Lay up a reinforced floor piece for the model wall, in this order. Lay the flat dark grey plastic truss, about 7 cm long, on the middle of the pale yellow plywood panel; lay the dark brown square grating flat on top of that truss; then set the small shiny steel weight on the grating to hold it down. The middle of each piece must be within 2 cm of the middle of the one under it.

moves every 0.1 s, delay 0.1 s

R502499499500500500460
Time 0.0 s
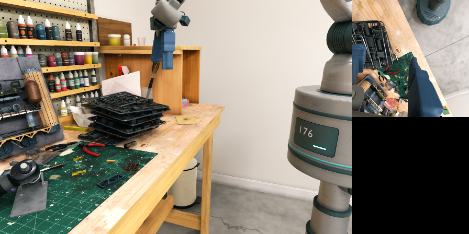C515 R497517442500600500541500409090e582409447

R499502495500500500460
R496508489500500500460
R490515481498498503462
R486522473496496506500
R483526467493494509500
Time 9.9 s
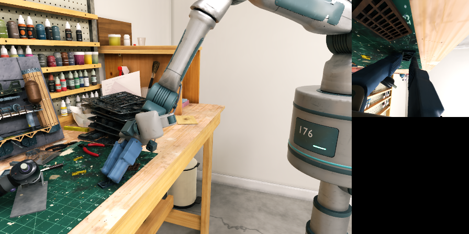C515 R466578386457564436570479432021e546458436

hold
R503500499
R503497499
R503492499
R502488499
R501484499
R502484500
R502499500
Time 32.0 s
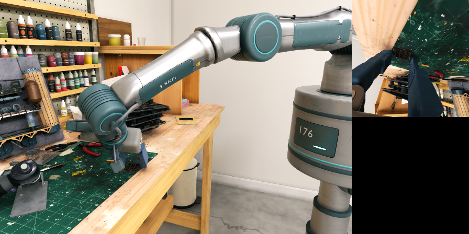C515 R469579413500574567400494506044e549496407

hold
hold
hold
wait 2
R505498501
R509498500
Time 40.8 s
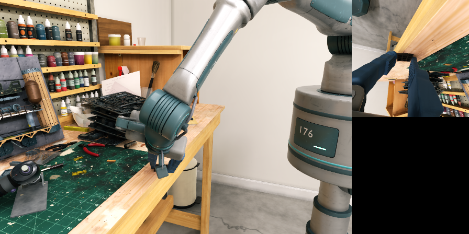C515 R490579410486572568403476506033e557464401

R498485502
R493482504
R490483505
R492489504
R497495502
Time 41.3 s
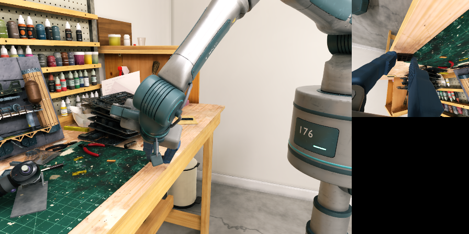C515 R487572412487572568403477506033e557461403

hold
hold
hold
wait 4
R503495509500499500500
R505491519499497500500
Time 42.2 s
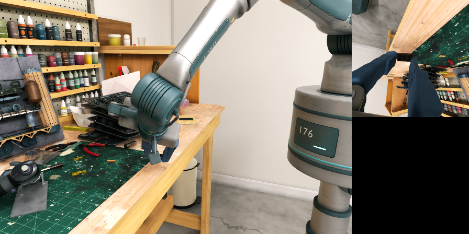C515 R487572412486572568403476505033e557460403

R509489532498492500500
R512491540497487500500
R515493544496483500500
R516495543495481499500
R516497541496481498500
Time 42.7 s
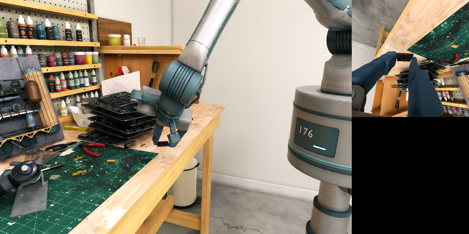C515 R492568431471576559404476483033e560440415

R516498540497481498500
R515498538497481498500
R516498537497481498500
R515498536498481498500
R515498536499481498500
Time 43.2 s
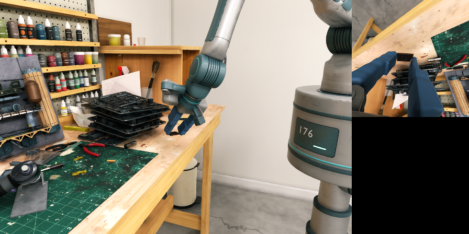C515 R499568451457580542414478454033e563428432

R515498536499480499500
R515498536499480499500
R515498535500480499500
R515498535501480500500
R516498535502480501500
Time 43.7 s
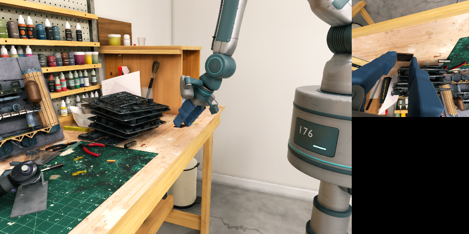C515 R506567469447581525435479427033e566423453

R516498536502480501500
R516498537502480501500
R516498538502480502500
R516499539502481503500
R515499540502481503500
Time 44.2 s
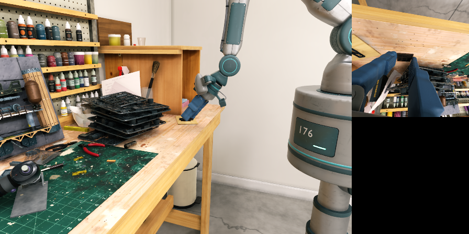C515 R513567489439579507464480409033e571423478

R512498543502481504500
R510498547502480505500
R506500550501481505500
R502502551501483504500
R498504547501488503500
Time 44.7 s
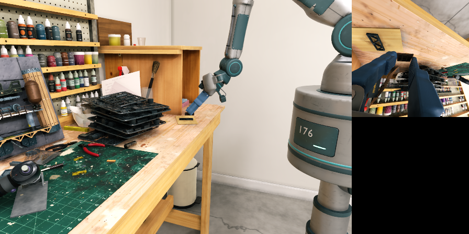C515 R517568513433574488497481402033e581429503

R496507539501494501500
R495509527
R495508517501500500500
R498504508
hold
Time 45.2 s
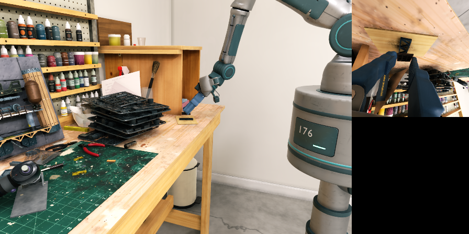C515 R514572527433573484503481402033e582436512

hold
hold
hold
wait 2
R501498498
hold
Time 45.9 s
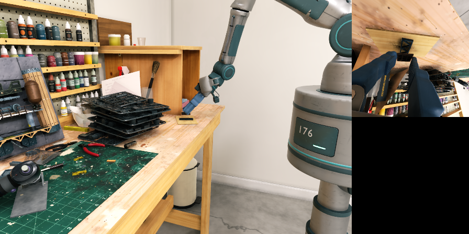C515 R514572527433573485502482402033e582436512

hold
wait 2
R502501500
R502503499
R502504499
R502503499
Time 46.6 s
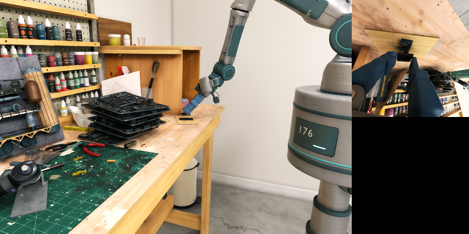C515 R514573526433573485502482402033e581437512

R502503499
R502504499
R502504499
R502504499
R502503499
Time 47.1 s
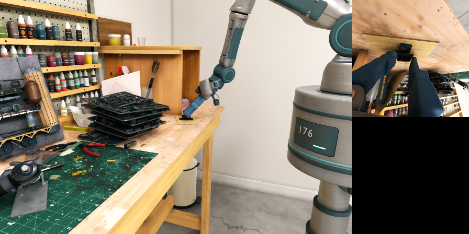C515 R514576526433573485502482402033e581439513

R502503499
R501503499
R501503500
R501503500
R502498499
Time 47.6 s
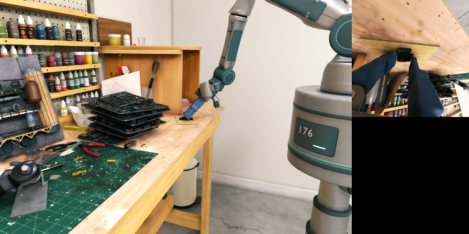C515 R514577526433573485503482402033e580441514

hold
R501499499
hold
hold
hold
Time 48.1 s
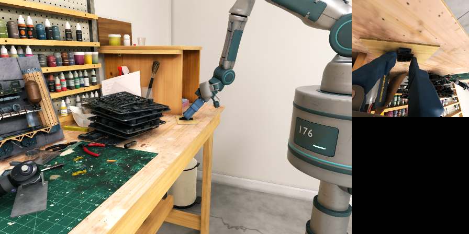C515 R514577526433573485502482402033e580441514

R502498499501499500500
R502498499502499500514
R501498499502499500506
hold
hold
R501498500
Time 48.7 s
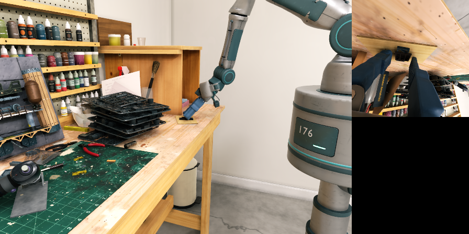C515 R514577526434574486504484401039e580440513

R502494499
R502489497
R505483491501501500500
R509480483501502499500
R511480469500503498500
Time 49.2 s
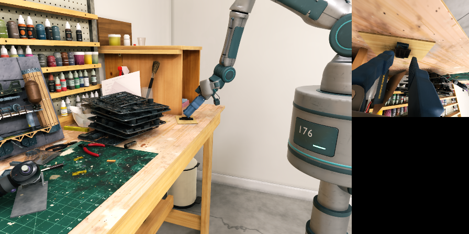C515 R515573524434574487503485401039e582434509

R511483457500505496520
R509487449500506495500
R507490445500507494500
R502494444500508495500
R496496443500509495500
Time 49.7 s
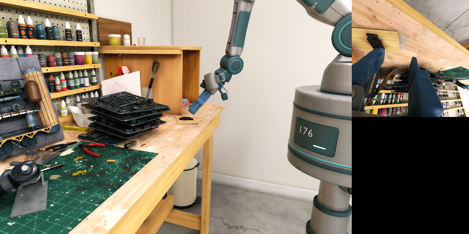C515 R520566501439579494491485402059e578422490

R490498444500510496500
R486498445501510498500
R483499446501510500500
R479499448501511501500
R475500450501511503500
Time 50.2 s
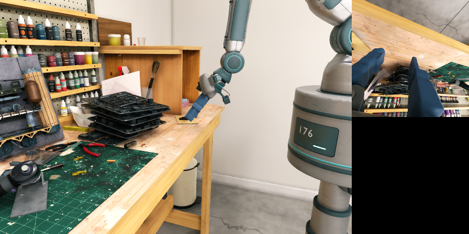C515 R513566473442581506473487404059e569420463

R473501451502511504500
R469502454503511506500
R466503457504511507500
R461506463504511507500
R457507468505510507500
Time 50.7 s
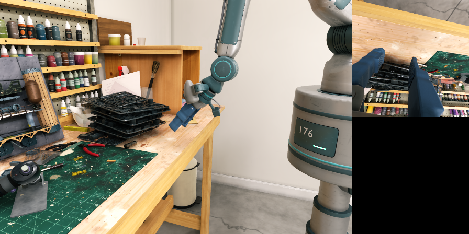C515 R497568449438576521456489411059e562429437

R453509475505509507500
R452510482504508506500
R455510490502505504500
R462508497501502503500
R472505501
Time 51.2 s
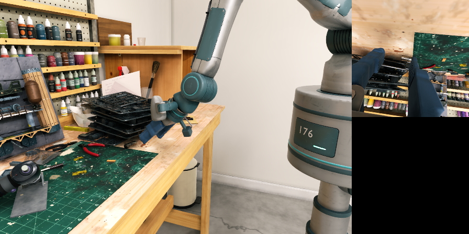C515 R476573439436569534445490417059e555442428

R482503503500500501500
R491501503
hold
hold
hold
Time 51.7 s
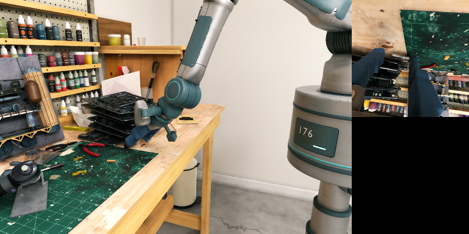C515 R466575440435568535445490417059e552447428

hold
hold
R502498501
R502498502
hold
hold
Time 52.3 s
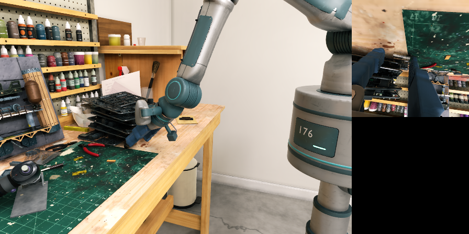C515 R467575440435568535445490417059e552447429

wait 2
R500500500501500501500
R498501501
R497502502501501502500
R496501503501501502500
R496501502501501502500
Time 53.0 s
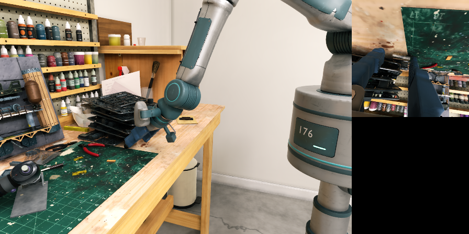C515 R465576441434566536445490417059e551449428

R496501503501500502500
R497501503501500502500
R497501503
R497500502
R497500502
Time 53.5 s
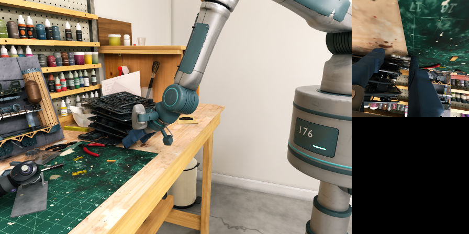C515 R463577442433564537445490417059e550452429

R496500503
R496500503
R497500503
R498499502
R499499502
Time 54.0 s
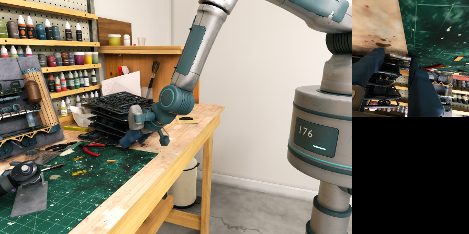C515 R460578444433564537445490417059e549453430

R499499501
R500499501
R502498500
hold
R502498499
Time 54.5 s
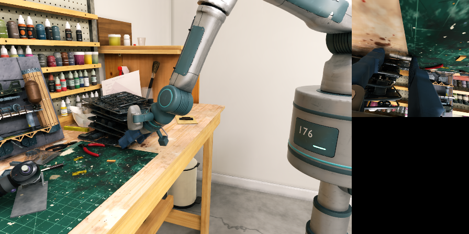C515 R460578444433564537445490417059e549453430

hold
hold
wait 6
R502498500499500501483
R502498500498501502500
hold
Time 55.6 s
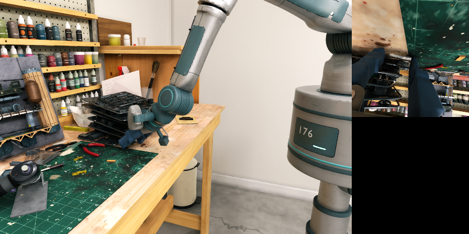C515 R460578444432564536445489417059e549453430

R502499499
R505497497
R510494494
R515489490500500500492
R518486488
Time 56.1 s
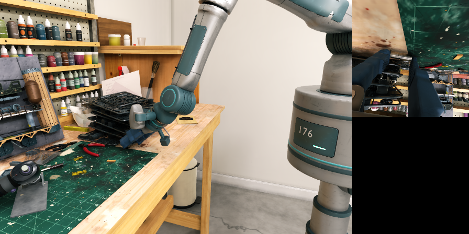C515 R462577443432564536444487418047e550450429

R518486488
R515488491
R509492494
hold
hold
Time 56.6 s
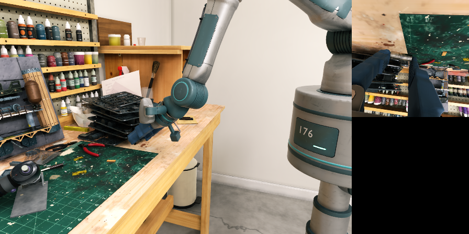C515 R469572438432564536444487418047e554445426

hold
R511497500
R521495501500499500500
R533494504500498499500
R540494509499496497500
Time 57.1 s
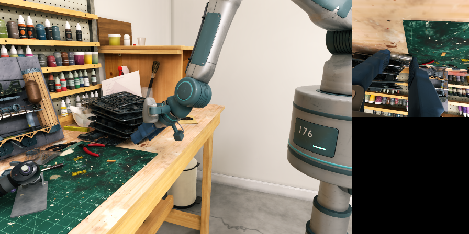C515 R472571438432564536445487418047e555443426

R545494517498494496500
R546494525497492495500
R544495533497491494500
R540496538497491493500
R535498542497491492500
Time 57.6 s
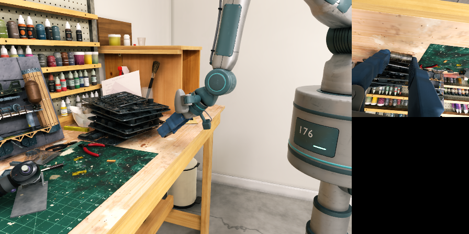C515 R496569450433570524455488412047e561430440

R531498545498490492500
R528498547498490492500
R526498549498489492500
R524498549498489491500
R521497550498490492500
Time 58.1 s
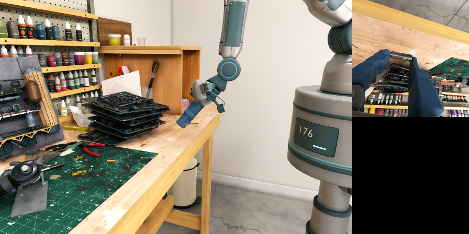C515 R510568473440580510470489405047e568423467

R519497550499490492500
R517498550499490492500
R513497549500491493500
R510497547500492493500
R504497545500493494500
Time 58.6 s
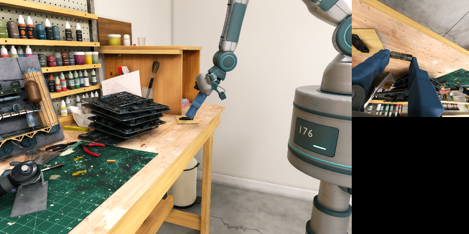C515 R517568499451587498485489402047e577422487

R498497544501493495500
R495499541501495496500
R494502537501497497500
R494505531
R495505521
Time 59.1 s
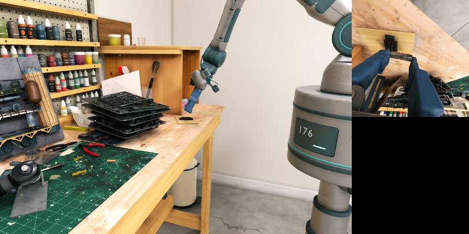C515 R515568520458590494493491401047e579427498

R496504512
R499501505
hold
hold
hold
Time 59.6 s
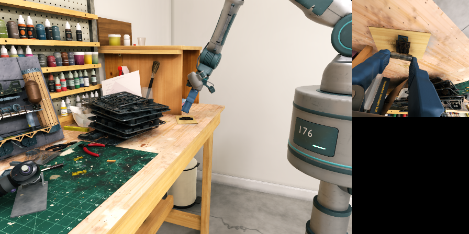C515 R513570525458590495493491401047e578429500

hold
hold
R501499498
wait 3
R502499499
R502501499
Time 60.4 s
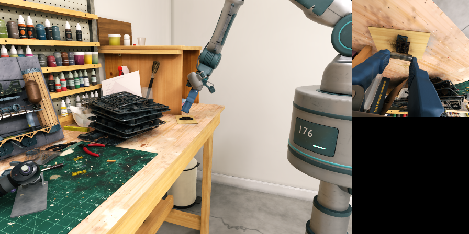C515 R513570525458590495493491401047e578429500

R502503499499500501500
R502503499
R502503500
R502503500
R502503499
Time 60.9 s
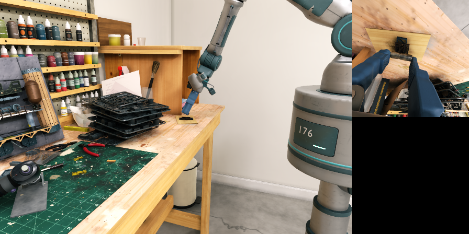C515 R513573525457590494493490401047e577431501

R502503499
R502503499
R502503500
R502503500
R502503500
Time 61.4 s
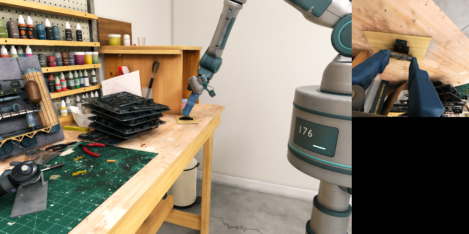C515 R513575525457590494493490401047e576432502

R501503499
R501503499
R501503499
R502503499
R502498499
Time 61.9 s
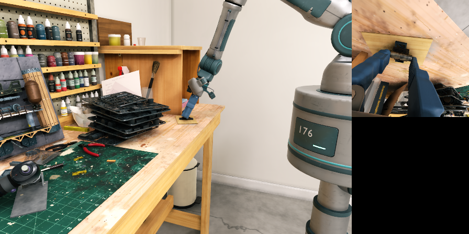C515 R513577525457590494493491401047e576434502

hold
hold
hold
hold
hold
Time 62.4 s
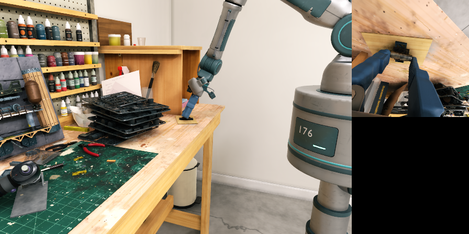C515 R513576525457590494493490401047e576433502

hold
hold
R502499499501500500514
R502499499501500500509
R501499499500500500500
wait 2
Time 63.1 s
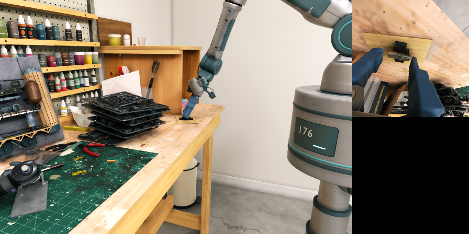C515 R513577525457590494493490401056e576433502

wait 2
R502497498
R502495497
R504489496
R507483496
R513474494
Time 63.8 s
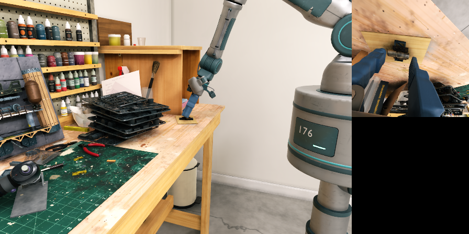C515 R514574524457590494493490401057e577430500

R519469491500500500520
R526466487
R531466483
R532469482
R530474483
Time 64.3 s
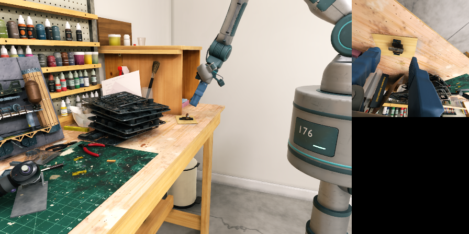C515 R525558518457590495493491401077e590415493

R523481487
R517486491
R510492495
hold
hold
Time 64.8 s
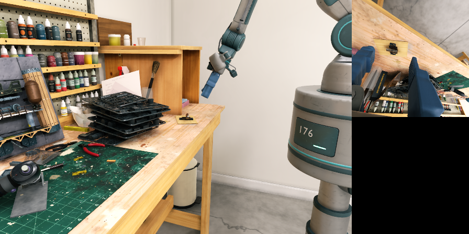C515 R534551514457590495493491401077e596409489

hold
hold
hold
hold
hold
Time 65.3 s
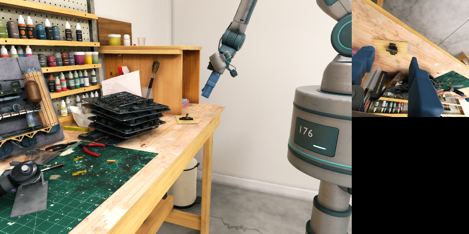C515 R534551514457590494493490401077e596409489

hold
hold
hold
hold
hold
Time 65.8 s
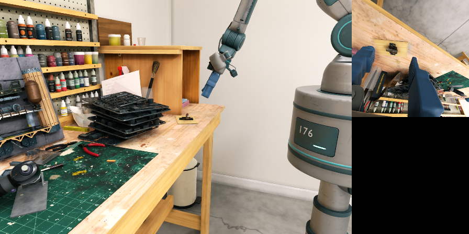C515 R534551514457590494493490401077e596409489

done
